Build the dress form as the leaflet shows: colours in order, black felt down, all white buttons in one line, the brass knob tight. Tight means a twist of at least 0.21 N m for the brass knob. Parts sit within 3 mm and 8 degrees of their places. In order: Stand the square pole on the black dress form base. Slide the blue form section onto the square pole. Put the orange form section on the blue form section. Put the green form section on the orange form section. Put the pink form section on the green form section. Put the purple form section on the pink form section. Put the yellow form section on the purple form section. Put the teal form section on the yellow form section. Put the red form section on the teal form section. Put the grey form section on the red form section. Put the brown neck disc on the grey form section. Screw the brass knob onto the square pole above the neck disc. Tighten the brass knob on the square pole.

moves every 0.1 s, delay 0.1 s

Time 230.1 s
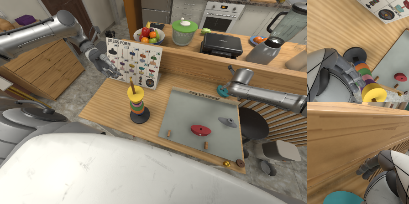C559 R635647372494595529598499522094t510496634i525606636m507606635r489543572e637565273 L452589348578510438506401491027t514476635i525432637m507434637r489457572e360548306

R498526500
R500520499
R501514498
R501510498
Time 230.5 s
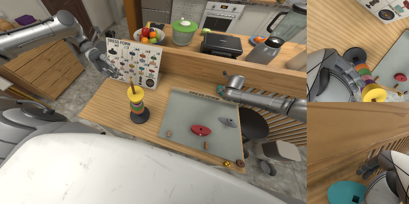C559 R634657372494595529598499522094t510496634i525606636m507606635r489543572e635571274 L452589348578510438506401491027t514476635i525432637m507434637r489457572e360548306

R500505499
R500502499
hold
hold
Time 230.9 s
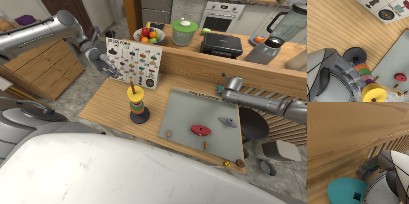C559 R634658373494595530598499522094t510496634i525606636m507606635r489543572e634572274 L452589348578510438506401491027t514476635i525432637m507434637r489457572e360548306

hold
Rt500502500i500497500m500496500
Rt501506500i500494500m500493500
Rt501509500i500491500m500490500
Rt502510500i500490500m500495500
Rt501503500i500496500m500495501
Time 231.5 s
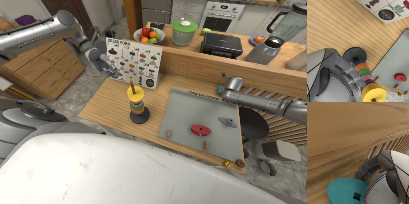C559 R634659373494595530598499522076t511505634i525597636m507597635r489543572e634572274 L452589348578510438506401491027t514476635i525432637m507434637r489457572e360548306

Rt500498500i500496500m500495501
Rt500502500i500501500m500498500r500500499
Rt500507500i500498500m500497499r500500497
Rt500510500i500498500m500497499
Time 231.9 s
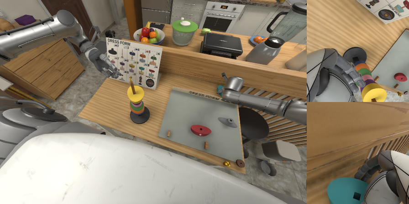C559 R634658373494595530598499522073t511506634i525594636m507595635r489543570e634572274 L452589348578510438506401491027t514476635i525432637m507434637r489457572e360548306

Rt500508500i500497500m500495499r500500497
Rt500508500i500496500m500493500r500500497
Rt500508500r500500497
Rt500508500r500500497
R498500499500498500500t500508500m500493499r500501497
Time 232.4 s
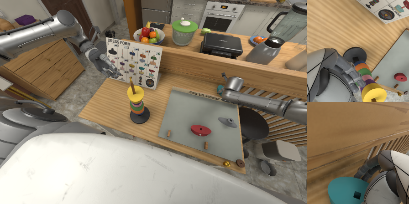C559 R634658373494595530598499522071t511507634i526593636m507595636r489543566e634572274 L452589348578510438506401491027t514476635i525432637m507434637r489457572e360548306

R495500499500494500500t500508500r500501497
R492499499500491501500t500508500r500501497
R488499500500488501500t500508500r500501497
R486499500500486500500t500508500i500498500
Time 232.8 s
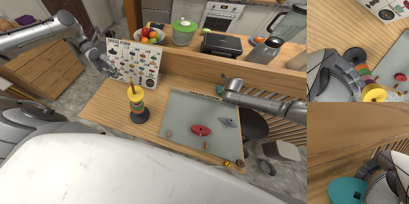C559 R631658373491595529595499532071t511507634i526592636m507595635r489545562e636571273 L452589348578510438506401491027t514476635i525432637m507434637r489457572e360548306

R485500500500485500500t500509500r500501499e502496498
R487500500500486501500t500509500r500502499e502496499
R489499500500489501500t499508500e501498500
R491499500501492501500t499508500e500500501
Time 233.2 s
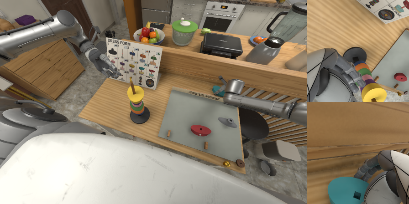C559 R625658373486595526586499551071t511507634i526592636m507595635r489547560e637570272 L452589348578510438506401491027t514476635i525432637m507434637r489457572e360548306

R494499500501494501500t499508500
R497499499500496501500t499509500m500494500
Rt499509500
R499499499500499500500t499509500
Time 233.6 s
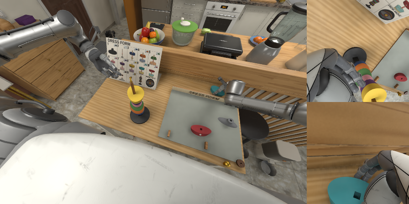C559 R623658373483595525582500557071t511507634i526592636m507595635r489547560e637569271 L452589348578510438506401491027t514476635i525432637m507434637r489457572e360548306

Rt499508500
Rt499508500
Rt499508500
Rt499508500
Rt500504500i500499500m500497500
Rt500501500i500501500m500500501
Rt500499500m500501500
Ri500501500
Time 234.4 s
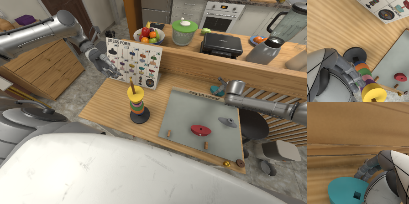C559 R622658373483595525582499558073t511506634i526593636m507596636r489547560e637569271 L452589348578510438506401491027t514476635i525432637m507434637r489457572e360548306

Rt500499500i500501500m500501499
Rt500499500i500502500m500501500
Rt499495500i500505500m500505500r500500501
Rt499492500i500510500m500508500r500498505
Rt499492500i500510500m500508500
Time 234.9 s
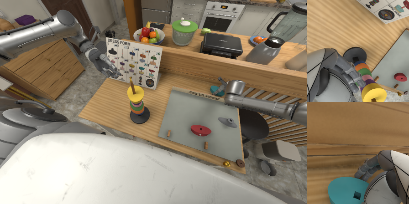C559 R622658373483595525582499558084t510501634i526599636m507601636r489547562e637569271 L452589348578510438506401491027t514476635i525432637m507434637r489457572e360548306

Rr500499506
Ri500503500r500499506
Rr500499505
Rr500498504
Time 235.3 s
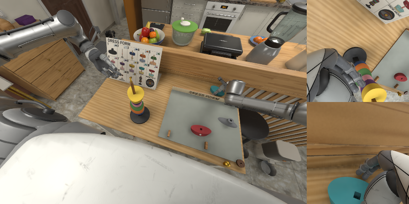C559 R622658373483595525582499558094t510496634i526606636m507606636r489544569e637569271 L452589348578510438506401491027t514476635i525432637m507434637r489457572e360548306

Rr500499502
hold
hold
R500487499
R500474499
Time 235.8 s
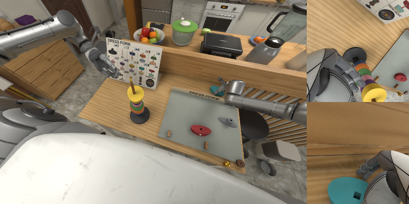C559 R622657373483595525582499558094t510496634i526606636m507606636r489543571e638568271 L452589348578510438506401492027t514476635i525432637m507434637r489457572e359548306

R501460498500498500500
R500455496500496499500e509469495
R500464494500490498500e509471492
R501479492499485497500
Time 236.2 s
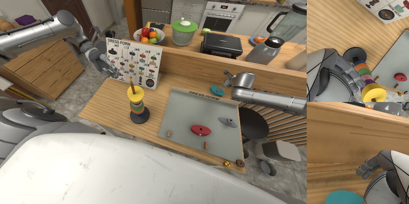C559 R622640372483595524577498564094t510496634i526606636m507606636r489543571e642556267 L452589348578510438506401491027t514476635i525432637m507434637r489457572e360548306

R502490492499482497500
R502495492499482497500
R501497491499482497500
R501496490500482497500
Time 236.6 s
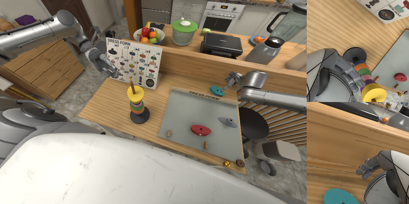C559 R622638369482597518557495582094t510496634i526606636m507606636r489543571e644552262 L452589348578510438506401492027t514476635i525432637m507434637r489457572e359548306

R501496490500482497500
R501496491500482496500
R501496492500482496500e501486499
R501497492499482497500e500485501
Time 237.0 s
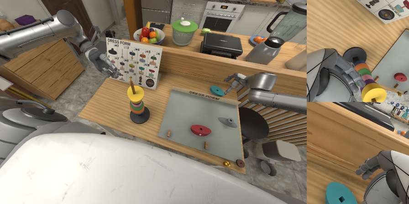C559 R623636365484598513533493594094t510496634i526606636m507606636r489543571e646547259 L452589348578510438506401491027t514476635i525432637m507434637r489457572e359548306

R501498492499482497500e500487501
R501498492499483497500e498487504
R500498494499483497500e496485509
R499499496500482497500e494484513
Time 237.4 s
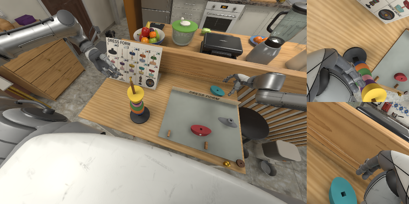C559 R623636362487599508506493600094t510496634i526606636m507606636r489543571e646541260 L452589348578510438506401491027t514476635i525432637m507434637r489457572e359548306

R499501497500482497500e493485514
R499501497499482496500
R498501498499482496500
R498500498499482496500
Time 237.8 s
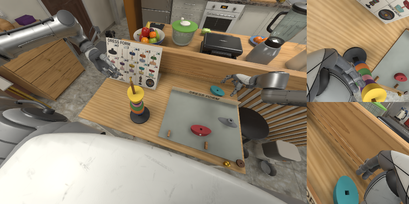C559 R623637361491599504478494597094t510496634i526606636m507606636r489543571e643535265 L452589348578510438506401491027t514476635i525432637m507434637r489457572e359548306

R499500498499483497500
R498500498499483497500
R499501497499482496500
R498501497499483496500
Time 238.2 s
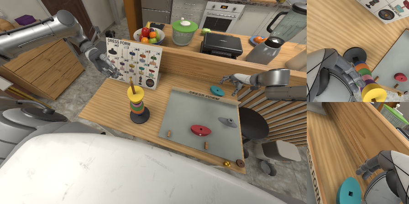C559 R622637360496600501453497588094t510496634i526606636m507606636r489543571e639531272 L452589348578510438506401491027t514476635i525432637m507434637r489457572e359548306

R499500498500486497500
R499500498500488498500
R499500498499491499500e495504509
R499500498499494499500
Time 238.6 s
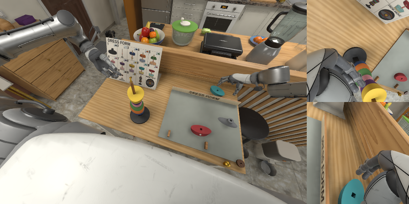C559 R622638360499600500437499578094t510496634i526606636m507606636r489543571e637531275 L452589348578510438506401491027t514476635i525432637m507434637r489457572e360548306

R500500498500497499500e499505503
Re501506500
R501499499500499500500
hold
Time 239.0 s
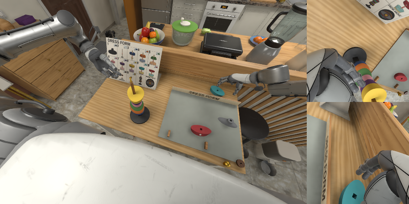C559 R622638359500600500435500576094t510496634i526606636m507606636r489543571e637532275 L452589348578510438506401491027t514476635i525432637m507434637r489457572e359548306

hold
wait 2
Rt499496499i500506497m500503499r500500501
Rt498484495i500519490m500513494r499501513
Rt497474489i499528483m500523488r497526542
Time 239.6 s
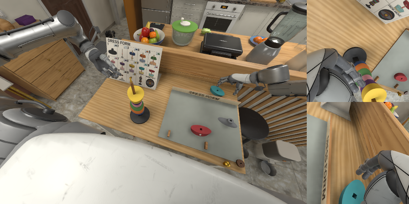C559 R622638360500600500434500575099t509494634i526609634m507608635r489543572e637533275 L452589348578510438506401491027t514476635i525432637m507434637r489457572e359548306

Rt497471483i499526483m500529482r498574545
Ri499518485m500519486r500596520
Rm500512490
Rt500497496i500504496m500507494
